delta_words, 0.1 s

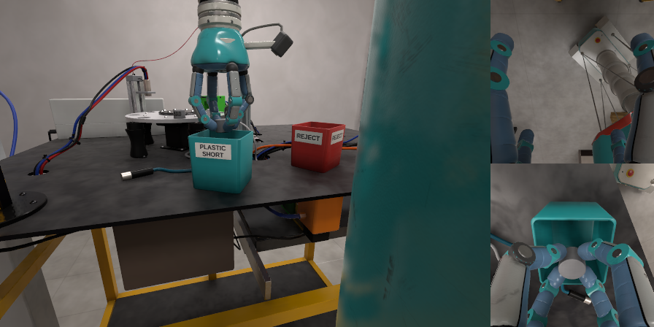R -35 47 365, 0 100 0, -87 0 -49, 20, tips 0 -17 122, 17 0 122, 0 17 122, -17 0 122. L -293 -100 83, 0 100 0, 50 0 87, 126, tips 0 73 123, 73 0 123, 0 -73 123, -73 0 123. Camera 149, 0 30 96, 100 0 0

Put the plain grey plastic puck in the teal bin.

R down 13 tipaway 0 close 15t500510495i485500492m500485492r515500492 L right 0
